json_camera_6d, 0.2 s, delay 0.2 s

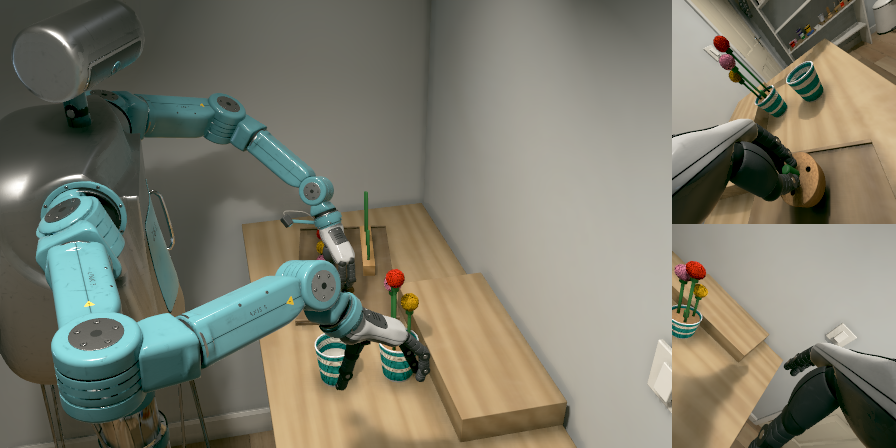R 66 227 1054, 3 87 50, 97 -14 18, 96, tips 15 -12 123, 21 106 124, 4 106 125. L 8 139 1630, 3 87 50, -57 -40 72, 6, tips 16 -34 124, 24 -56 126, 6 -53 125. Base. Camera 1849, -3 -87 -50
{"right": {"position": [0.066, 0.227, 1.054], "rotation": [-0.225, -0.481, 0.847, 0.974, -0.137, 0.181], "gripper": 0.096, "thumb": [0.015, -0.012, 0.123], "index": [0.021, 0.106, 0.124], "middle": [0.004, 0.106, 0.125]}, "left": {"position": [0.008, 0.139, 1.630], "rotation": [-0.819, 0.306, -0.486, -0.573, -0.397, 0.717], "gripper": 0.006, "thumb": [0.016, -0.034, 0.124], "index": [0.024, -0.056, 0.126], "middle": [0.006, -0.053, 0.125]}, "base": [0.000, 0.000, 0.000]}

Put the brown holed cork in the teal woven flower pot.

{"right": {"position": [0.066, 0.227, 1.054], "rotation": [-0.225, -0.481, 0.847, 0.974, -0.137, 0.181], "gripper": 0.096, "thumb": [0.015, -0.012, 0.123], "index": [0.021, 0.106, 0.124], "middle": [0.004, 0.106, 0.125]}, "left": {"position": [0.007, 0.115, 1.608], "rotation": [-0.819, 0.305, -0.486, -0.573, -0.397, 0.717], "gripper": 0.000, "thumb": [0.016, -0.042, 0.122], "index": [0.023, -0.052, 0.124], "middle": [0.006, -0.050, 0.124]}, "base": [0.000, 0.000, 0.000]}
